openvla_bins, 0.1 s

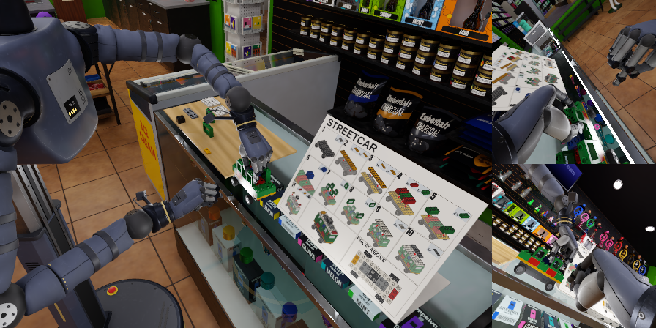R -75 88 917, 77 19 61, 45 -84 -31, 0, tips 21 44 80, 18 47 124, 6 43 74, -10 40 66, -22 39 60. L 16 35 972, 0 83 56, -49 -49 72, 15, tips 15 -26 124, 15 -66 126, 7 -45 62, -10 -43 56, -22 -42 51. Base. Camera 674, 0 -82 -58

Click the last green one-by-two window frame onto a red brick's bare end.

128 128 128 128 128 128 0 128 128 128 128 128 128 128 128 128 128 128 128 128 128 128 128 128 128 128 128 128 0 128 128 128 128 128 128 128 128 128 128 128 128 128 128 128 128 128 128
